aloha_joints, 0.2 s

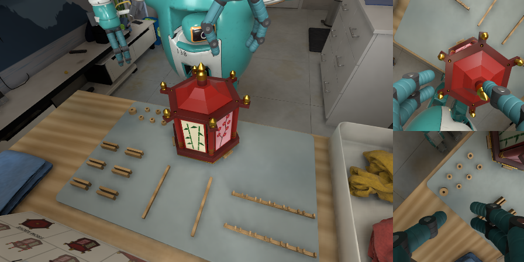R joints 107 76 -70 134 110 -88 33, 327 -168 1048, 3 2 -100, 65 76 3, 30, tips 0 -24 145, 12 23 146, -12 23 147. L joints 111 73 -62 114 -63 103 12, 378 187 1140, 0 0 -100, 52 -86 0, 61, tips 0 40 145, 12 -38 147, -12 -39 147. Torso joints 464. Base. Camera 796 265 1340, -62 -27 -74, -33 94 -7
[1.936, 1.274, -1.080, 1.990, -1.098, 1.806, 0.212, 0.49, 0.000, 0.040, 0.145, 0.012, -0.038, 0.147, -0.012, -0.039, 0.147, 1.871, 1.322, -1.215, 2.336, 1.919, -1.528, 0.576, 0.24, 0.000, -0.024, 0.145, 0.012, 0.023, 0.146, -0.012, 0.023, 0.147, 0.464, 0.000, 0.000, 0.000]

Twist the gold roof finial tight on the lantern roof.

[1.914, 1.354, -1.089, 1.965, -1.111, 1.823, 0.261, 0.49, 0.000, 0.040, 0.145, 0.012, -0.039, 0.147, -0.012, -0.040, 0.147, 1.872, 1.321, -1.215, 2.336, 1.919, -1.529, 0.577, 0.24, 0.000, -0.023, 0.145, 0.012, 0.023, 0.146, -0.012, 0.024, 0.147, 0.464, 0.000, 0.000, 0.000]
